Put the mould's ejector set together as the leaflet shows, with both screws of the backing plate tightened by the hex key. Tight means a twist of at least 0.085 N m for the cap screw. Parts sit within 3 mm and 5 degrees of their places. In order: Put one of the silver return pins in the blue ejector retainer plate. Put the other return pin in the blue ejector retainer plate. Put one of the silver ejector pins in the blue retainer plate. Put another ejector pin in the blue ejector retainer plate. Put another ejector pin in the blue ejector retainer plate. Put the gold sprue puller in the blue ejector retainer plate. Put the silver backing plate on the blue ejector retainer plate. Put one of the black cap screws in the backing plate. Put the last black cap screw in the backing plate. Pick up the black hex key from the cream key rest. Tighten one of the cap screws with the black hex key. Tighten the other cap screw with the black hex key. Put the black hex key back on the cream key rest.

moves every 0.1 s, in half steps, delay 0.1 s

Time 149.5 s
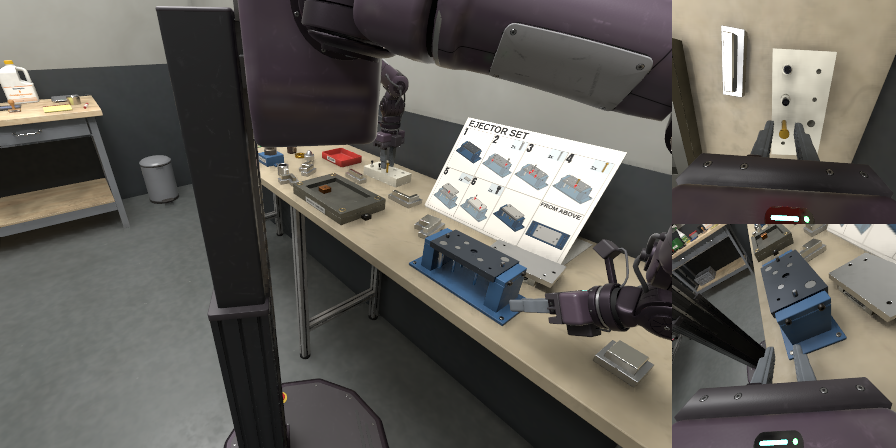C530 R584612371451557566587528540026e567508306 L549613557500600500580500560028e496497529

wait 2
L497498497500500500471
L497498499
hold
L499496498
hold
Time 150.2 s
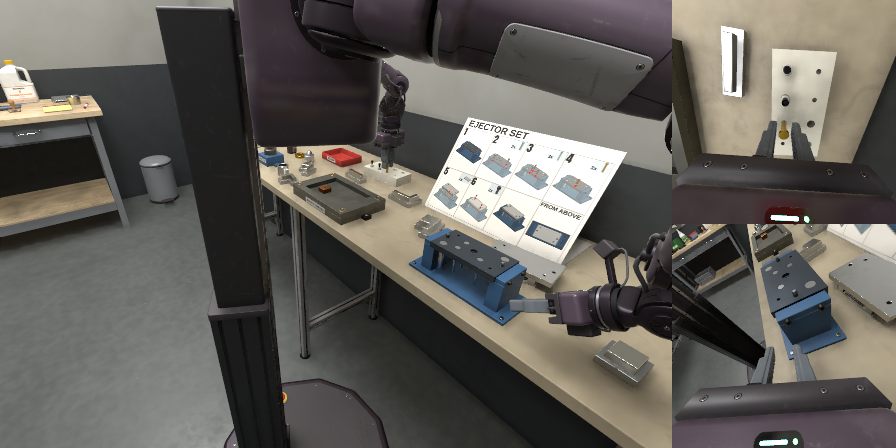C530 R584612371451557566587528540026e567508306 L549613557500600500580500560014e497497529

hold
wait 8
L499494498
L499488496
L499482496
L499478496
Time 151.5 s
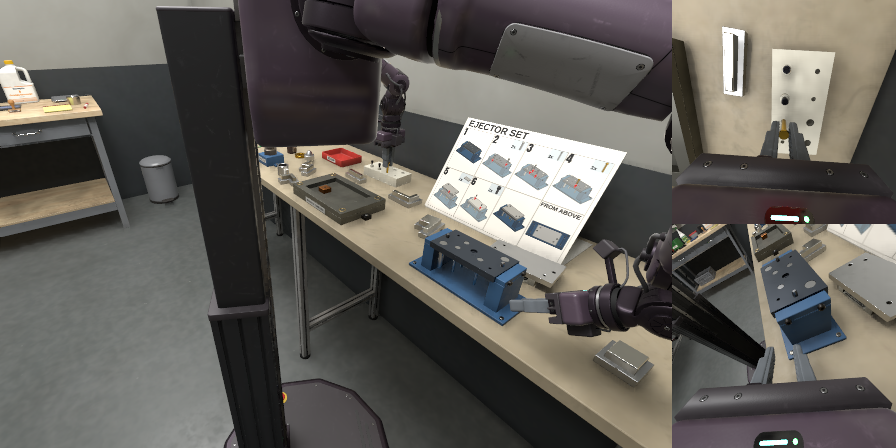C530 R584612371451557566587528540026e567508306 L549612557500600500580500560012e496497529

L499478496
L497478499
L497478499
L497478497
L499476496
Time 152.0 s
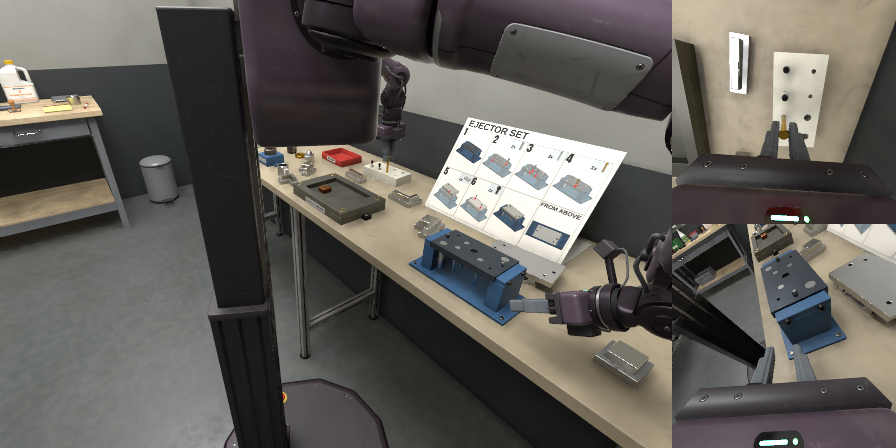C530 R584612371451557566587528540026e567508306 L549606557500600500580500560012e493496529

L497474497
L496472499
L497466499
L499458498
L498454494500502500500
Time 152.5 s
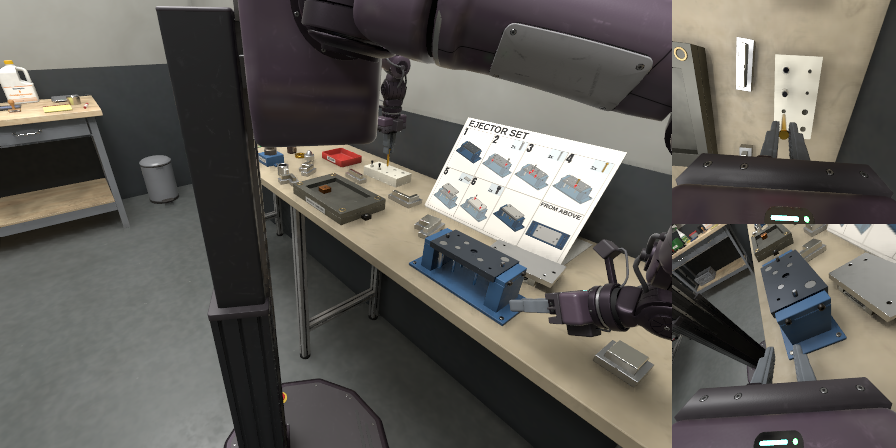C530 R584612371451557566587528540026e567508306 L549599557500600500580500560012e490494529

L503456473500508500500
L506462451500512500500
L510476433500518500500
L512488421500522500500
L512496415500524500500
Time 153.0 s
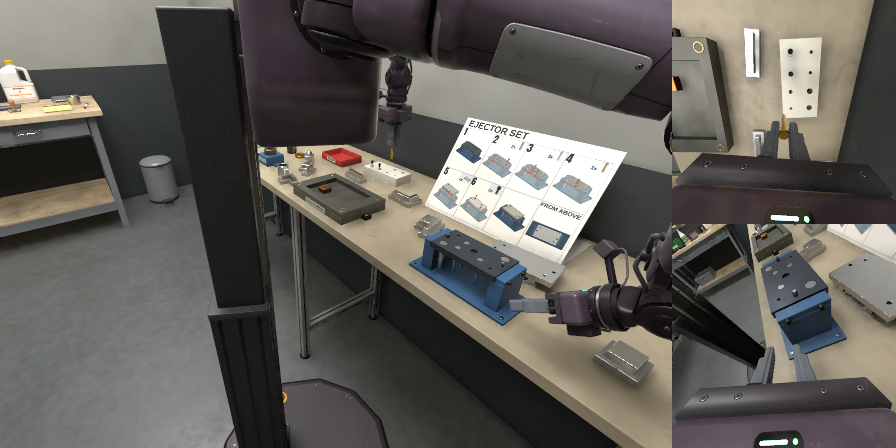C530 R584612371451557566587528540026e567508306 L551590546501600500587500550012e484493529

L514498414500526500500
L512496415500526500500
L512496415500524500500
L512496415500524500500
L512496415498524501500
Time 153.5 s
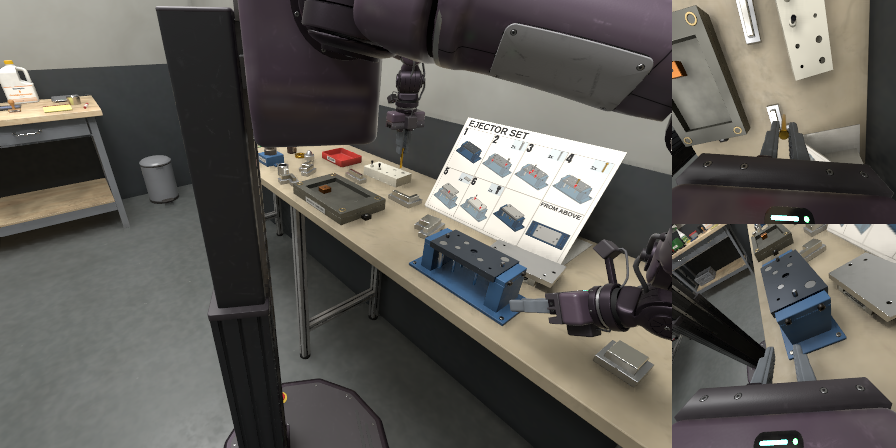C530 R584612371451557566587528540026e567508306 L555589523500600500596500528012e486493529

L512496415498524501500
L512494413500526500500
Re501502502 L509494412500526500500e547494496
L509494412500524500500e553492494
L510494416500524500500e559494492
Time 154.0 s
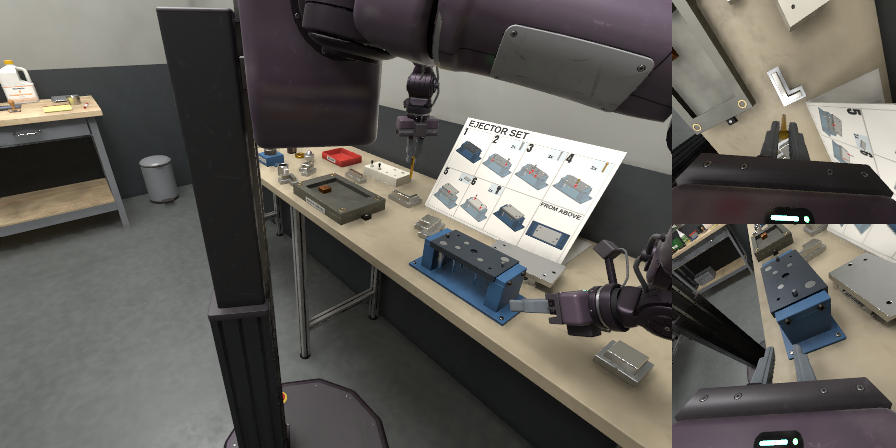C530 R584612371451557566587528540026e567508306 L559588499500600500600500504012e496493529

L510496416500526500500e566496487
L512496415500524500500e569496484
L512496415498524501500e571496479
L513496417497526499500e573496472
L513496417499526498500
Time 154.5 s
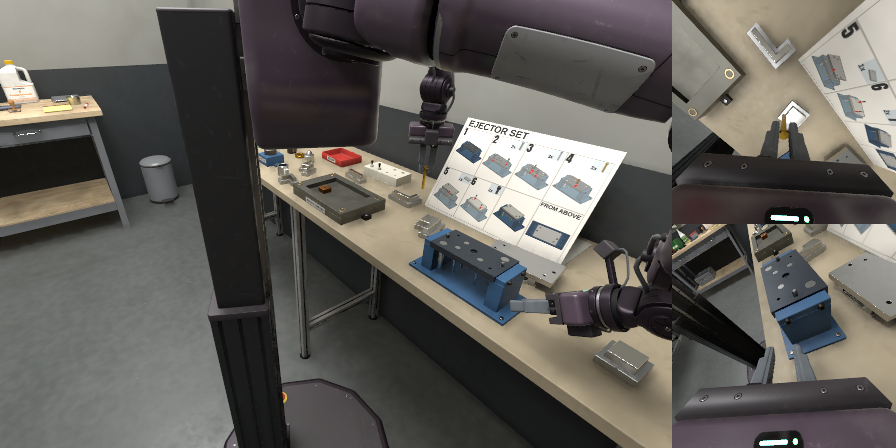C530 R584612371451557566587528540026e567508305 L563588476500600500598500480012e513492525

L511496418500524500500
L510496416500524500500
L510496416500524500500
L511496418500524500500
L511496418499524498500
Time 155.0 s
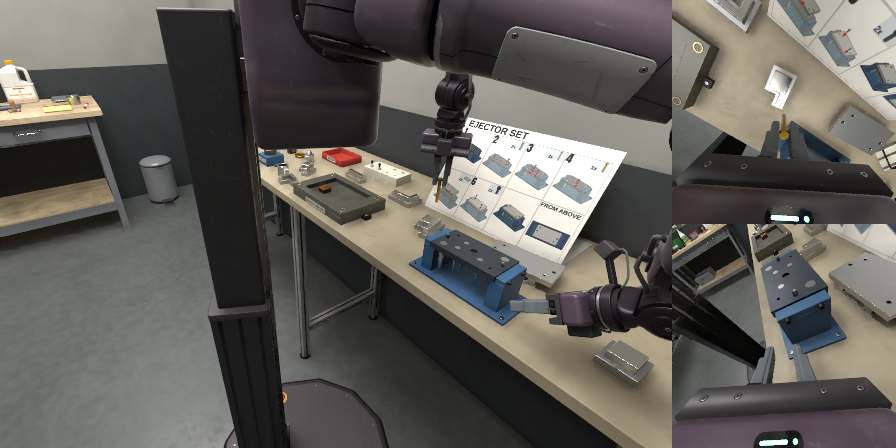C530 R584612371451557566587528540026e567508305 L567587453500600500591500458012e533492515

L510498414497526499500e565496432
L512496413498526501500e566474423
L512494415500524500500e560476419
L510496416499524498500
L508498421499524498500
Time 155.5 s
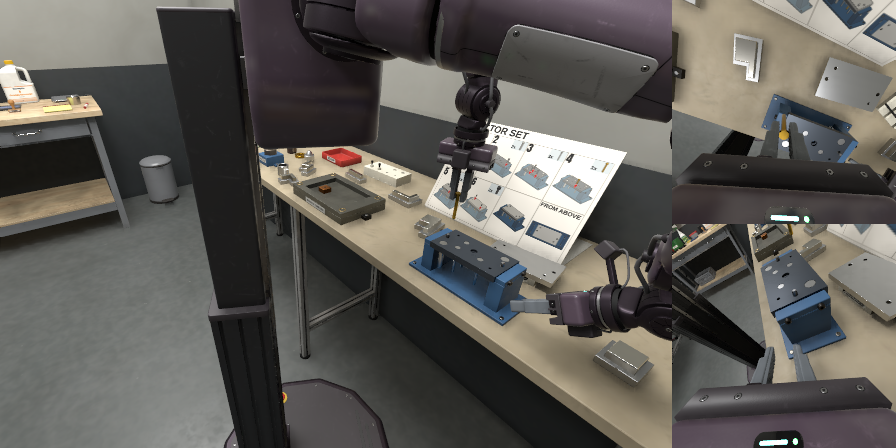C530 R584612371451557566587528541026e567508305 L571586429500600500578500437012e551489496

L507498430500522500500
L506500440500518500500
L506498451497514499500
L505496460497512499500
L504498469500510500500
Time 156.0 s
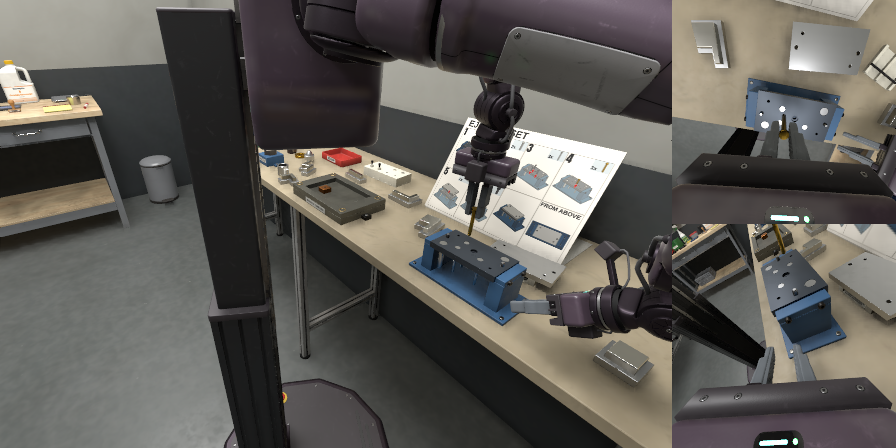C530 R584612371451557566587528540026e567508305 L574586411500600500565499424012e559490479

L503500473500508500500
L502504480500506500500
L500508487500506500500
L500510494
L497510499499502498500
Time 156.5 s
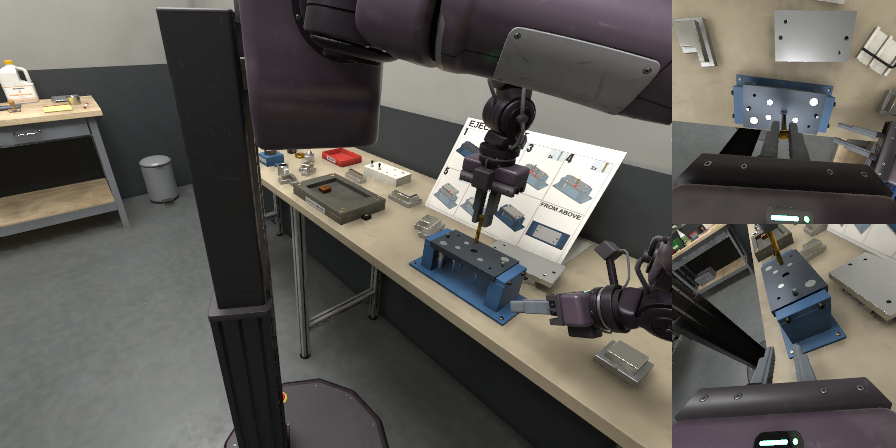C530 R584612371451557566587528540026e567508305 L575588405500600500560500420012e561491472

L498508501
L496506501
L497506503
L497508503
L499506503
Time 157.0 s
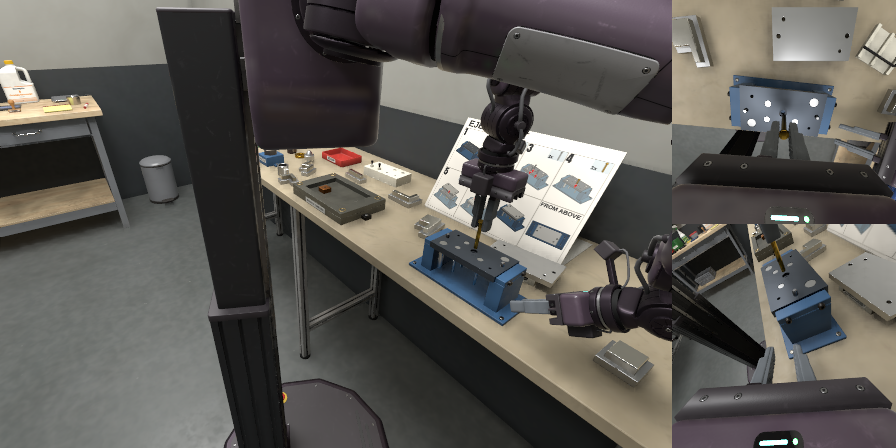C530 R584612371451557566587528541026e567508305 L575590405500600500560500420012e561492471

L499504503
hold
L496500501
L496500501
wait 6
L498500505
hold
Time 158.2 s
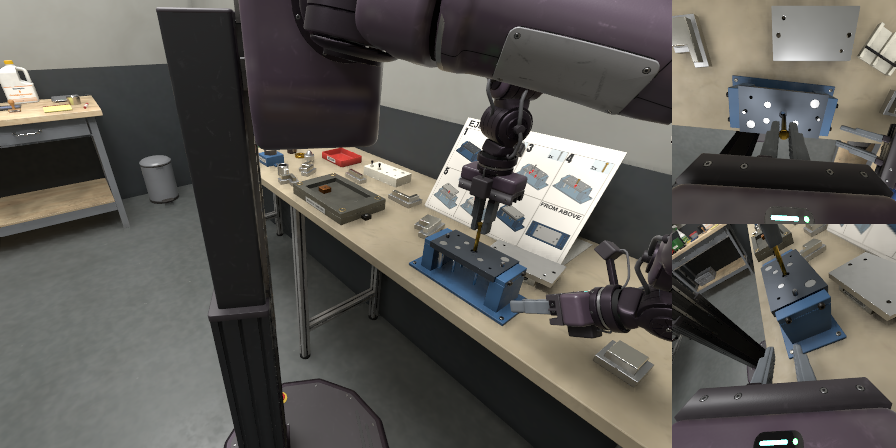C530 R584612371451557566587528540026e567508305 L575591405500600500560500420012e561493471

hold
L497498503
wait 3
L498500501
L498502501e502496495
L496502501
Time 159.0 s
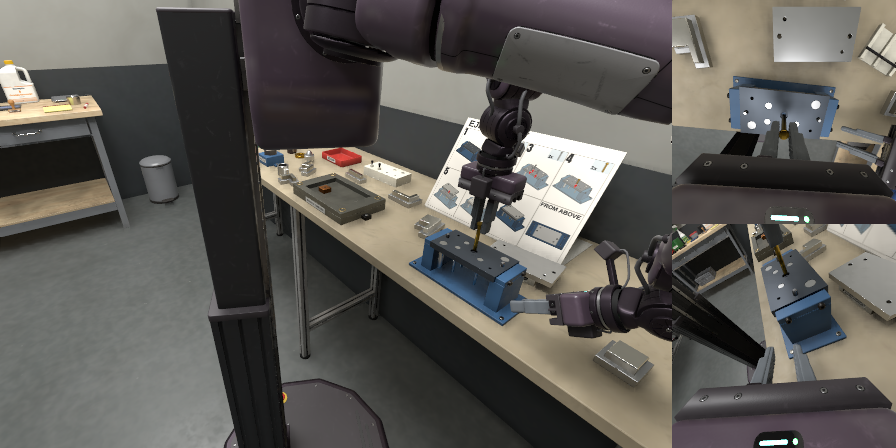C530 R584612371451557566587528540026e567508305 L575592406500600500560500420012e561493472

L496500501
L496502501
hold
L499500503
L499500503
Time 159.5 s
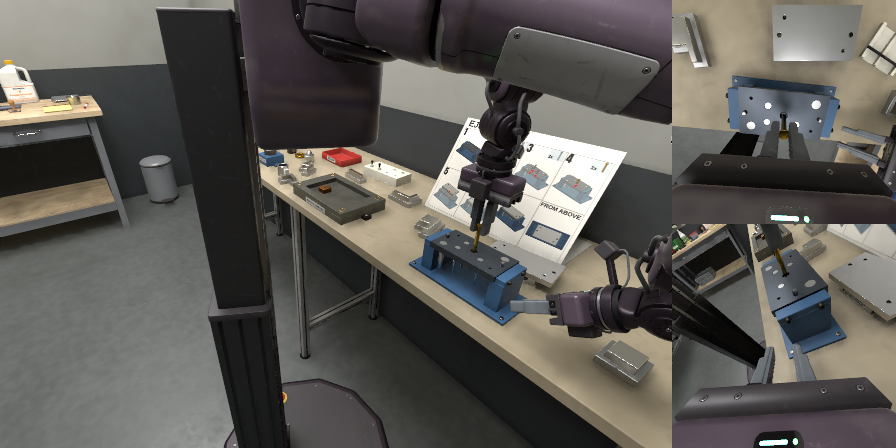C530 R584612371451557566587528540026e567508305 L575593405500600500560500420012e561493471

hold
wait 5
L497500503
hold
L496502501
hold
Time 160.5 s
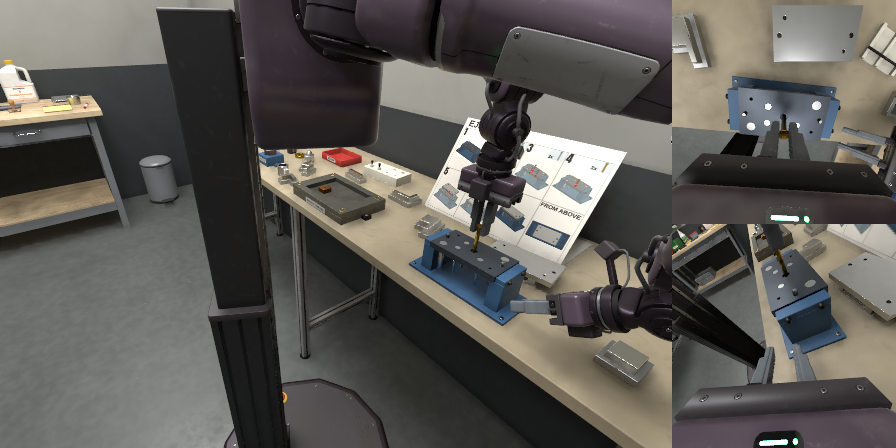C530 R584612371451557566587528540026e567508305 L575593406500600500560500420012e561493471

L496500501
L497500503
L497502503
L498502501
L498502501
hold
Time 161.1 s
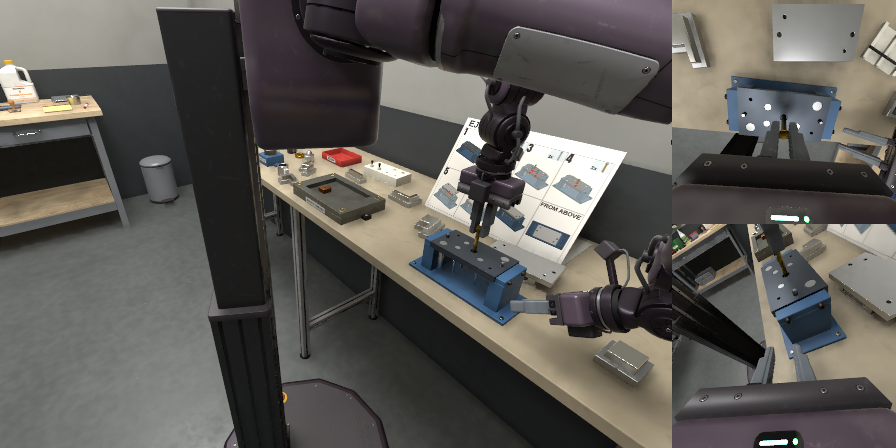C530 R584612371451557566587528540026e567508305 L575594406500600500560500420012e561493471

hold
L498500501
L498502501
hold
L497500503
hold
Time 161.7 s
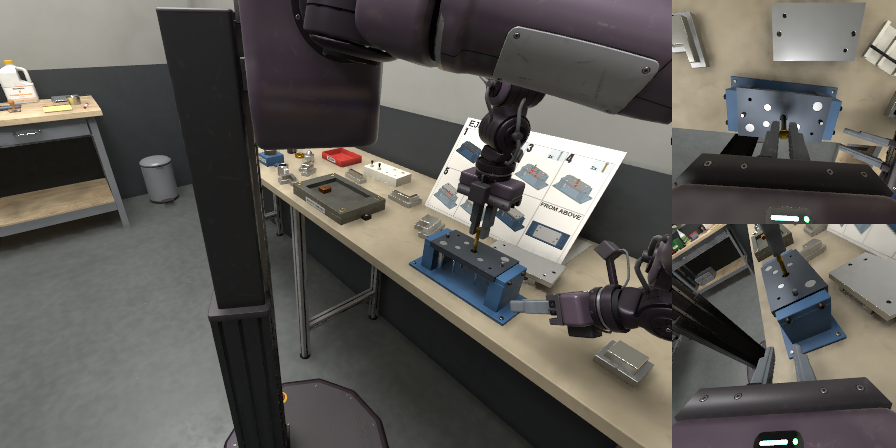C530 R584612371451557566587528540026e567508305 L575594405500600500559500420012e561494471

hold
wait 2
L498504501
L498508501
L498514501
L498520501
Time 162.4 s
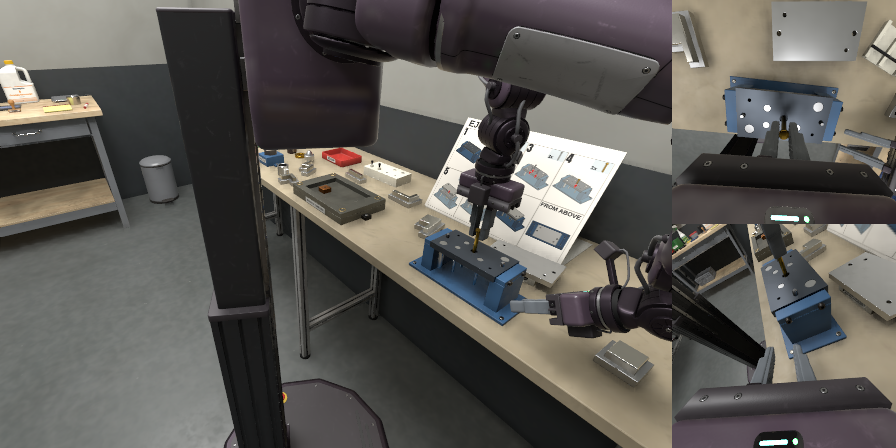C530 R584612371451557566587528540026e567508305 L575596405500600500560500420012e561494471

L498522501
L498520501
L498518501
L498514501
L498510501
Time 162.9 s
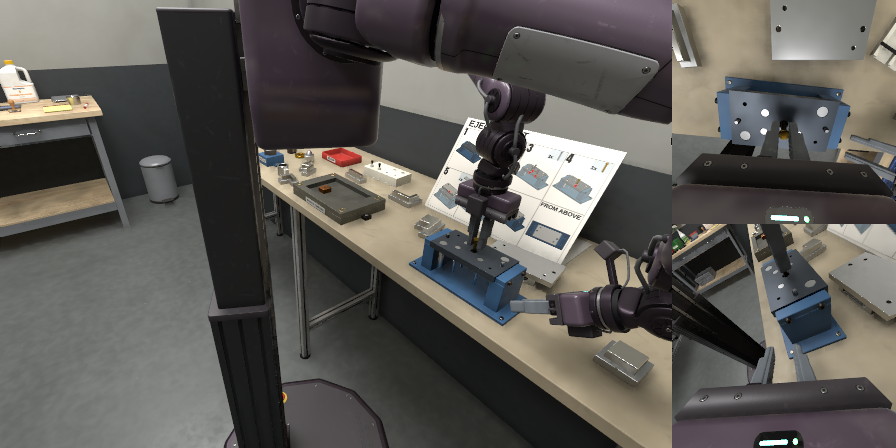C530 R584612371451557566587528540026e567508305 L575602405500600500560500420012e562498469

L498506501
hold
hold
hold
L498500501500500500517
hold
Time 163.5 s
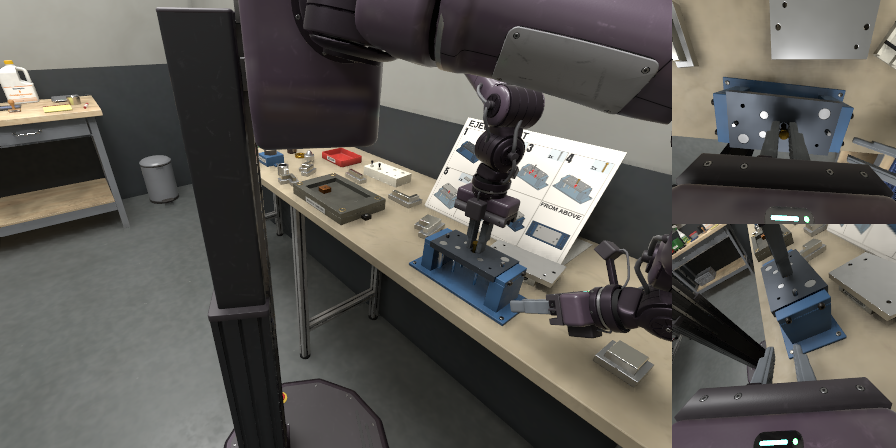C530 R584612371451557566587528540026e567508305 L575603405500600500560500420012e562499469

hold
L498498501
hold
hold
hold
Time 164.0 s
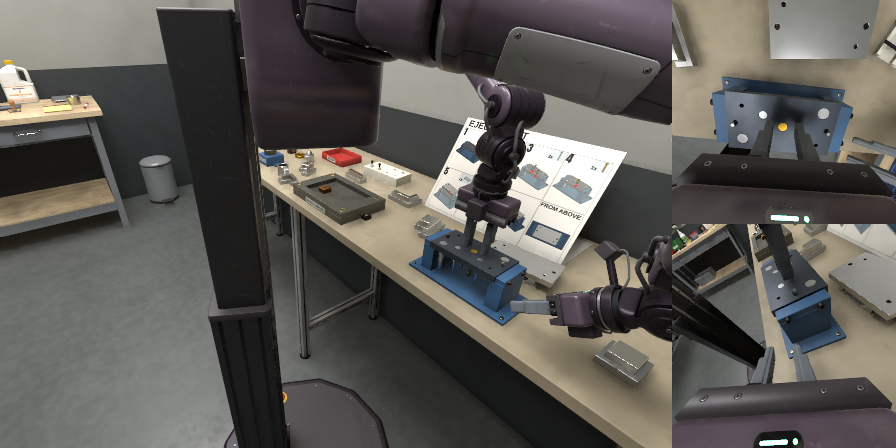C530 R584612371451557566587528540026e567508305 L575603405500600500559500420029e562499469

hold
hold
L496494501
L496486501
L496476501500496500500
L499470503500492500500
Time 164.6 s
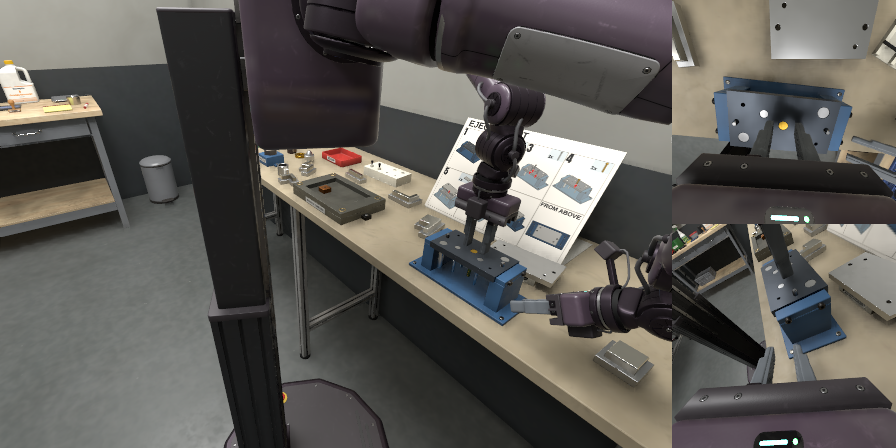C530 R584612371451557566587528540026e567508305 L575602405500600500559500420029e562498469

L511470507500482500500
L521474512500472500540
L526486514500466500540
L526496514500464500540
L523500511500466500540
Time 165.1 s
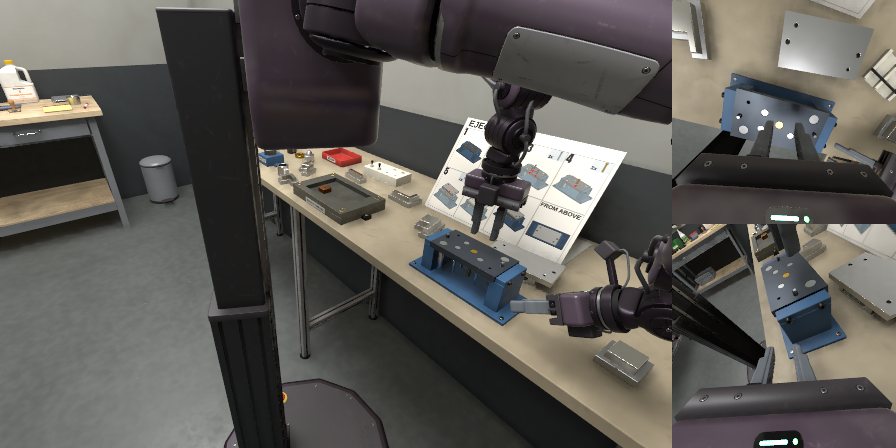C530 R584612371451557566587528540026e567508305 L579595407500600500575500433029e561496472

L522500509500466500540e499504498
L523498511499464498540e500502500
L523498511499466498540e500504500
L525500510500466500532
L527498511500466500500
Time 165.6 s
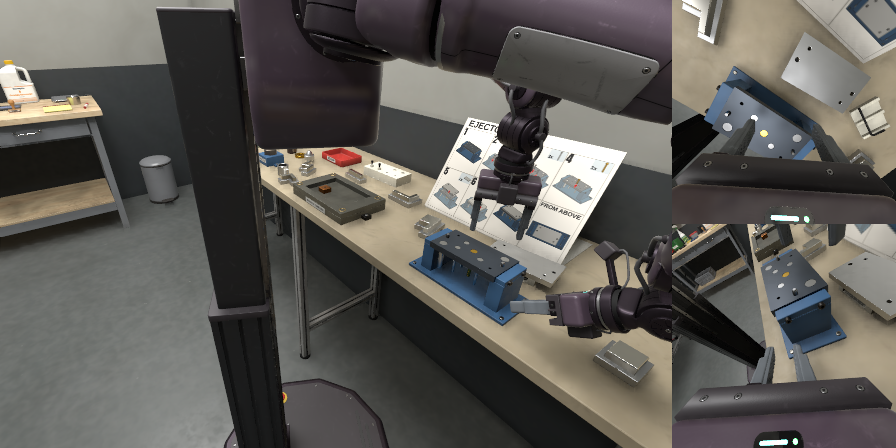C530 R584612371451557566587528541026e567508305 L586596410500600500592500462088e561498473

L526500512500466500500
L525500510500464500500
L525500510500464500500
L523498511499466498500
L523498511499466498500
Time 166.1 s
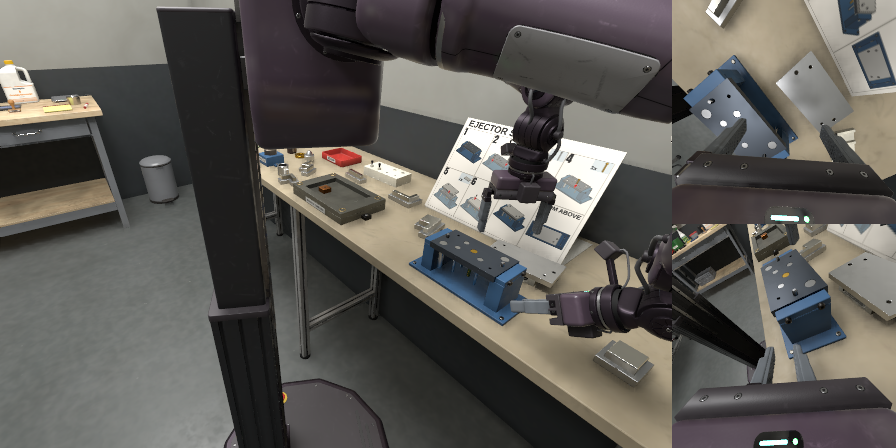C530 R584612371451557566587528540026e567508305 L594596412500600500600500495106e561500472

L523498511500466500500
L522500509500466500500
L522500509500466500500
L523498511500466500500
L524498513499466498500
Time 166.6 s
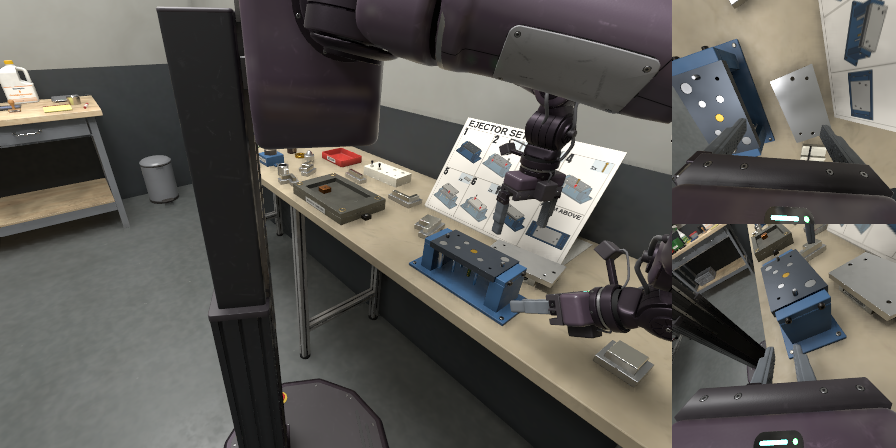C530 R584612371451557566587528540026e567508305 L601596414500600500596500528106e561502471

L524500515499466498500e505494485
L529504515500464500500e506488476
L527514511500464500500e505502473
L522528509500468500500
L511540507500480500500
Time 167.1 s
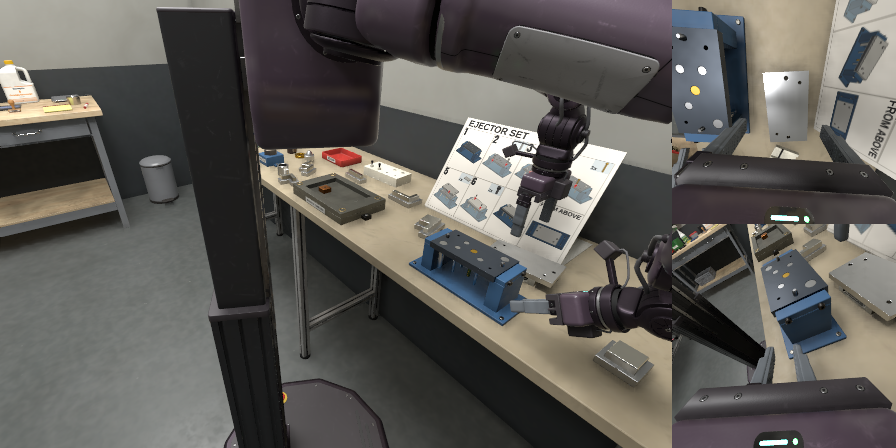C530 R584612371451557566587528540026e567508305 L610598417500600500581500559106e562502467

L499548503499490498500
L496546501
L496538501
L496526501
L498518501
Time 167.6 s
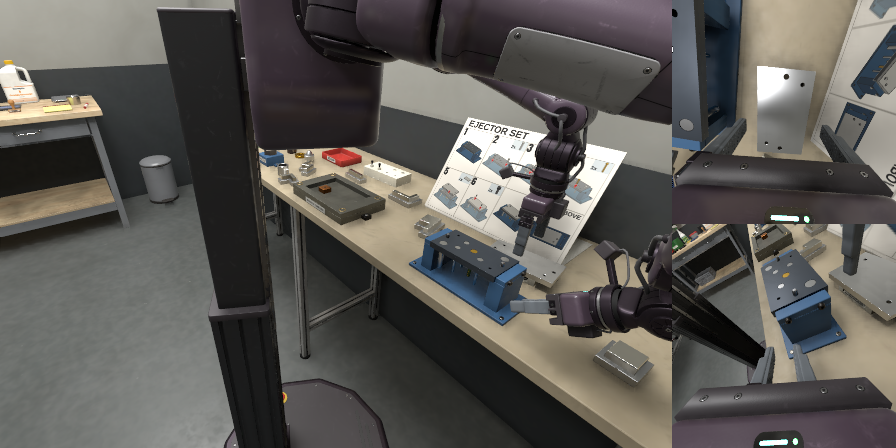C530 R584612371451557566587528540026e567508305 L611610418500600500575500567106e561509463

L498512501
L496508501
hold
hold
hold
